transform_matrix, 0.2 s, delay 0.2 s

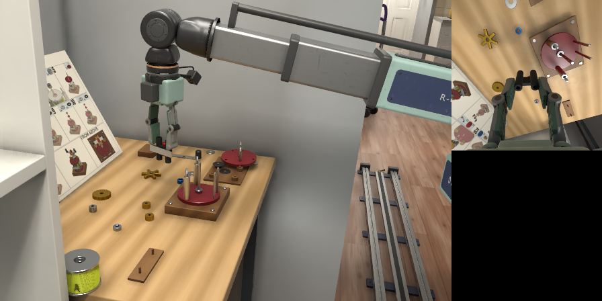R 767 -32 136, 0 0 -100, -86 51 -1, 38. Base. Camera 557 847 466, 8 -93 -36, -99 -10 4
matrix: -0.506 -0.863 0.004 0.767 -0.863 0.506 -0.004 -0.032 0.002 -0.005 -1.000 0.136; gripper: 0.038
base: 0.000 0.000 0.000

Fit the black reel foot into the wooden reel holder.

matrix: 0.256 -0.967 0.000 0.724 -0.967 -0.256 -0.004 -0.023 0.003 0.001 -1.000 0.166; gripper: 0.030
